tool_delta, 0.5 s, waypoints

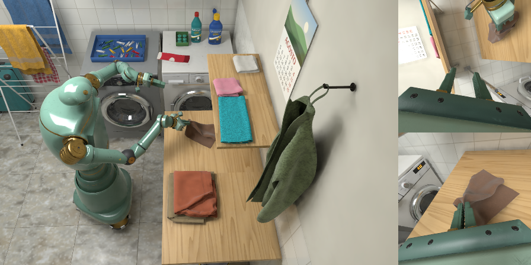R -24 1500 1215, 69 58 43, 53 0 -85, 4. L -177 1279 1328, 96 24 -14, -16 88 45, 40. Base. Camera 2450, 3 80 60, 100 -3 0

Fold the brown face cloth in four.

R501499498499501500496 L500500498500500500500 B500500500
